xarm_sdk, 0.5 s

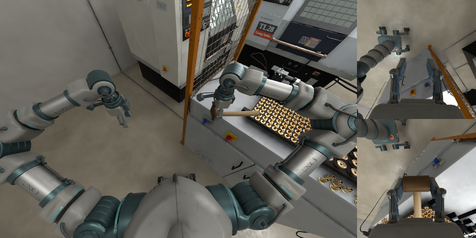R 395 -214 168, 0 -1 -100, 100 -4 0, 58. L 397 212 169, 0 0 -100, 100 0 0, 50. Base. Camera 80 -4 648, 53 -5 -85, -9 -100 0
right.set_servo_cartesian([394.7, -213.5, 167.9, -179.8, 0.3, 87.8])
right.set_gripper_position(510)
left.set_servo_cartesian([396.9, 212.1, 168.8, 179.8, 0.0, 90.1])
left.set_gripper_position(444)
base.move(0.0, 0.0, 0.0)

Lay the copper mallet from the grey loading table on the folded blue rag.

right.set_servo_cartesian([394.6, -213.5, 169.8, -179.8, 0.3, 87.8])
right.set_gripper_position(423)
base.move(-96.9, 7.8, 6.1)
